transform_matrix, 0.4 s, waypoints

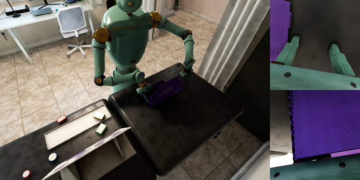R 543 -106 694, 69 -1 -72, 1 100 0, 9. L 527 288 678, 0 3 -100, 1 100 3, 60. Base. Camera 1068 -556 1578, -57 35 -74, 54 84 -2
right matrix: -0.725 0.008 0.689 0.543 0.002 1.000 -0.009 -0.106 -0.689 -0.005 -0.725 0.694; gripper: 0.009
left matrix: -1.000 0.009 0.000 0.527 0.009 1.000 0.029 0.288 0.000 0.029 -1.000 0.678; gripper: 0.060
base: 0.000 0.000 0.000

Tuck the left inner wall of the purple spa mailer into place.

right matrix: -0.721 0.007 0.693 0.544 -0.001 1.000 -0.011 -0.106 -0.693 -0.008 -0.721 0.686; gripper: 0.008
left matrix: -1.000 0.008 -0.003 0.529 0.008 0.999 0.038 0.275 0.003 0.038 -0.999 0.676
base: 0.000 0.000 -0.001
